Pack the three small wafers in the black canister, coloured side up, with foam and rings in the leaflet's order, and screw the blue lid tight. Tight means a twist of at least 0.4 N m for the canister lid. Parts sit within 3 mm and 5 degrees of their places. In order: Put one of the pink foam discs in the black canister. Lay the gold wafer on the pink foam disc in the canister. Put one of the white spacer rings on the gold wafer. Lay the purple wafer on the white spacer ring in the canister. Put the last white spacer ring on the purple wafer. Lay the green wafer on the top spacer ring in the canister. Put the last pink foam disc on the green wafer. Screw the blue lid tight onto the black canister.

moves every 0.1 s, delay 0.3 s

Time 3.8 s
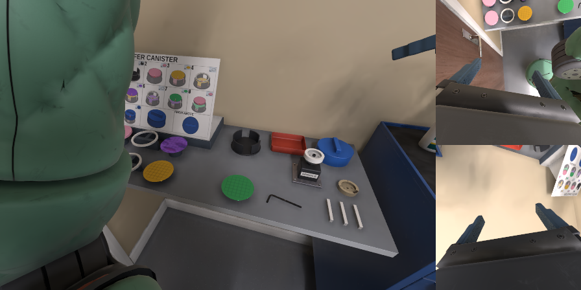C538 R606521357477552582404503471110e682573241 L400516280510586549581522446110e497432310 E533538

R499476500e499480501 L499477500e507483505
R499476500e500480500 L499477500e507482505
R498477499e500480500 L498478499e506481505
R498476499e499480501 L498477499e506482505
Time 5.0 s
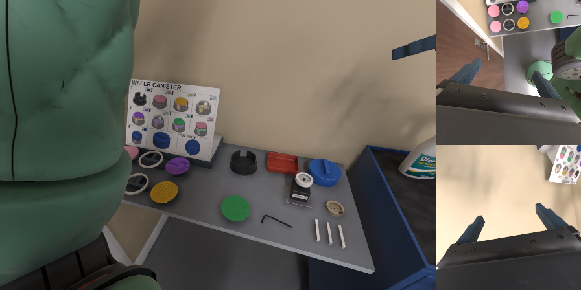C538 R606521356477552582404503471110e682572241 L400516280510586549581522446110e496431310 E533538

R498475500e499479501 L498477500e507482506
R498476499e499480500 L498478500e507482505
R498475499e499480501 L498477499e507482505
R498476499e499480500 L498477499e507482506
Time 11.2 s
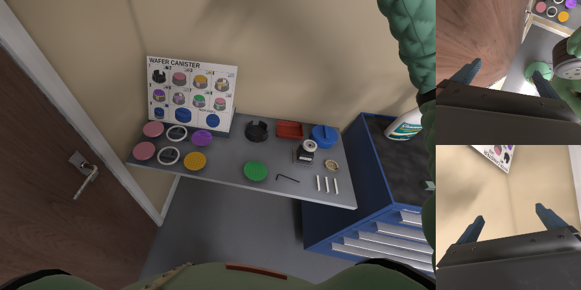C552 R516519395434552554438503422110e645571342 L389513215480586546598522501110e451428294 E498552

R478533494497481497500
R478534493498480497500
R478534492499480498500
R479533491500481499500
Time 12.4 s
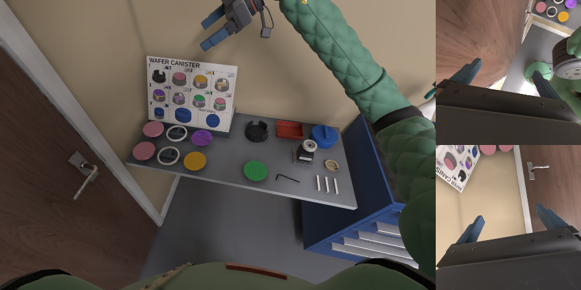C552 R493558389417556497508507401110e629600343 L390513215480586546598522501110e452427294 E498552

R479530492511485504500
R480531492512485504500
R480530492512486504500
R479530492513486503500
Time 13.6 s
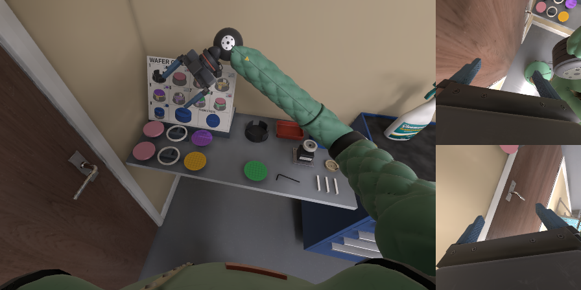C552 R468598381423557472560553440110e608622342 L390513215480586546598522501110e452427294 E498552

R478530496516489496500
R477530497517490495500
R476530498517491493500e477497509
R476529499516491492500
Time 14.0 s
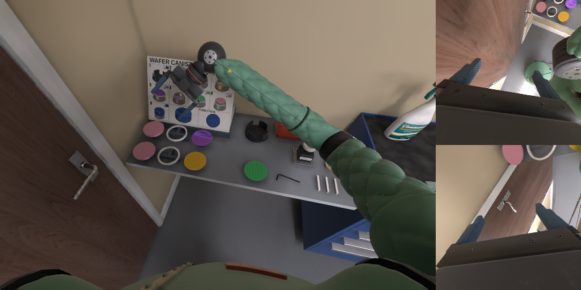C552 R459610380429565473570562464110e601622344 L390513215480586546598522501110e452427294 E498552

R476530500516492491500
R476530501516493491500
R476529501515493490500
R475530501515494489500
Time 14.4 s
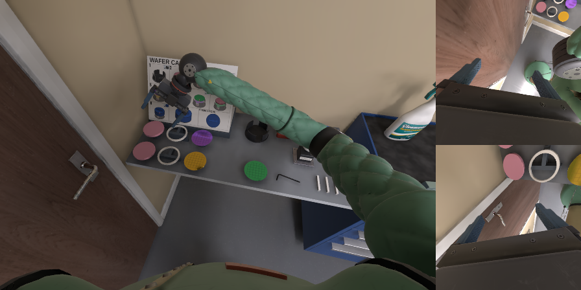C552 R449623380440577480580559489110e592620348 L390513215480586546598522501110e452427294 E498552

R475529502515495488500
R477529501515496487500
R477529501515497486500e463490509
R478528502514499487500
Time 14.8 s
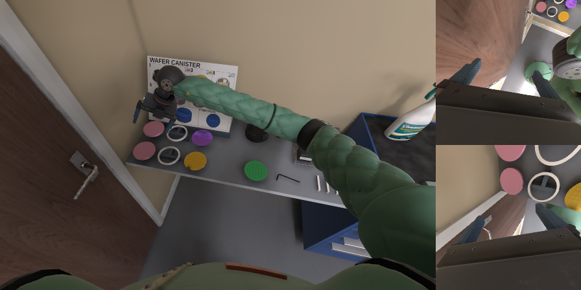C552 R438637381453588493588547508110e581615353 L390514215480586546598522501110e452427294 E498552

R479527502514499487500
R480526502515499487500
R482526501515500487500
R484523501514500488500
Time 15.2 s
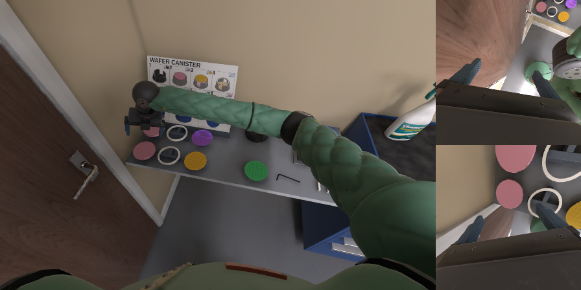C552 R428651383474596512595524520110e566610357 L390513215480586546598522501110e453427294 E498552

R489518502511501491500
R493511502508501494500e479500497
R498505500504500497500
hold
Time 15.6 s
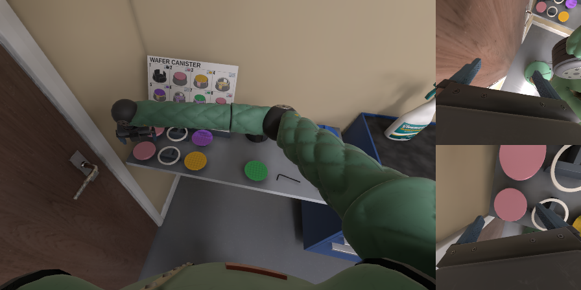C552 R421660384489595529597505523110e552606358 L390513215480586546598522501110e453428294 E498552

hold
hold
hold
hold
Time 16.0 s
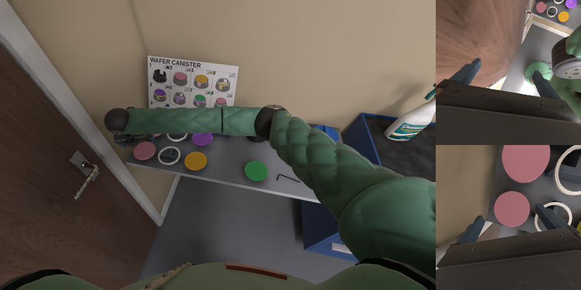C552 R420663384493594533597500523110e550607358 L390514215480586546598522501110e454428294 E498552

R500498498
hold
R501497498
hold
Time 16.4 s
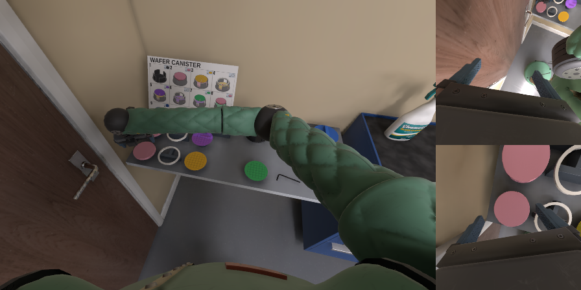C552 R420663384493594533597500523110e549607357 L390514215480586546598522501110e453428294 E498552

hold
hold
R501504499497500499500
R502510500493500499500
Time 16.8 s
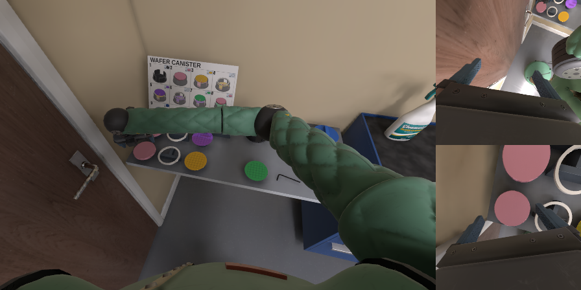C552 R420662384493594533597500523110e550607358 L390514215480586546598522501110e453428294 E498552

R503516501489500498500
R504519502487500497500
R503521501487500496500
R503520501488500497500
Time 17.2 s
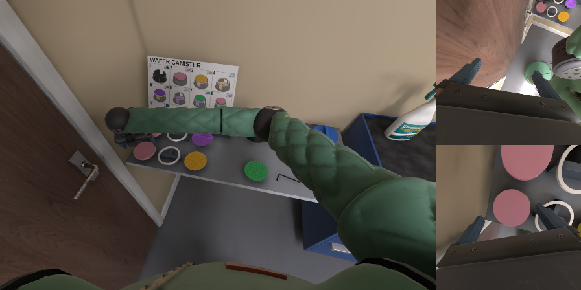C552 R420667384494597525597500523110e549609357 L390514215480586546598522501110e453428294 E498552

R503517500492500498500
R502514500496501499500
R501508499
hold
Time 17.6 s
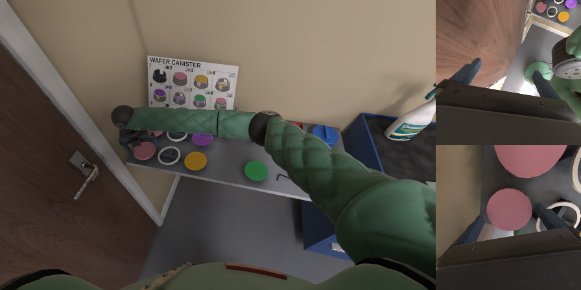C552 R421675385498600508597500523110e545611354 L390514215480586546598522501110e454428294 E498552

hold
R501499499500500500485
hold
hold
hold
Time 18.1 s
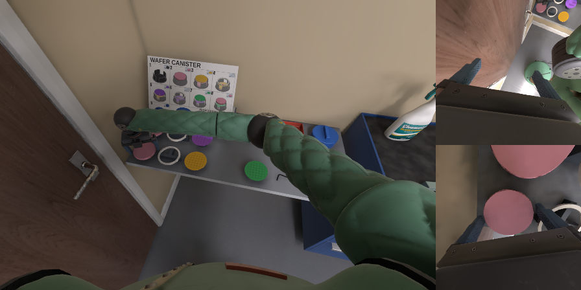C552 R421678385499600507598499522110e545612354 L390514215480586546598522501110e453428294 E498552

hold
hold
hold
hold
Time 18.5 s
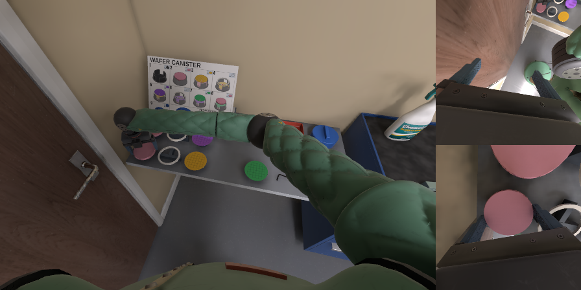C552 R421678385499600507598499522097e545612354 L390514215480586546598522501110e453428294 E498552

hold
R502498499
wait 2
R501498499
hold
